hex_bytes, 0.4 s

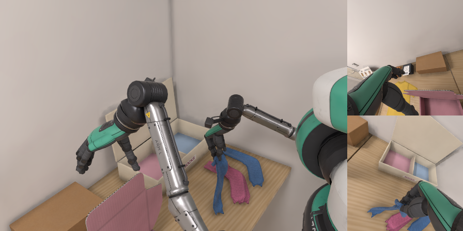R 133 727 952, 13 96 -24, -59 27 76, 0, tips 13 38 125, 21 51 126, 3 50 125, -13 47 122, -28 49 109. L -159 483 612, 0 100 0, 99 0 -15, 96, tips 15 12 123, 21 -106 124, 4 -106 125, -13 -107 122, -28 -104 102. Base. Camera 913, -1 50 86, 100 3 0

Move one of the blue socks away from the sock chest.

50F5706B99BF7F98ACFFF800800800800800800800800800800800800800800800800800800800800800000800800800800800800800800800800800800800800800800800800
